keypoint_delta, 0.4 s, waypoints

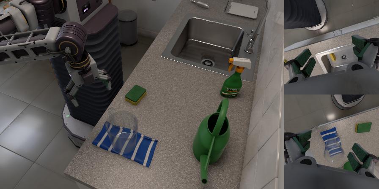R -174 599 522, 6 100 3, 84 -7 54, 112. L 81 590 1244, 1 100 0, 41 -1 91, 112. Camera 1750, 1 76 65, 100 -1 0

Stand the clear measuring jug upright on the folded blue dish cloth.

done
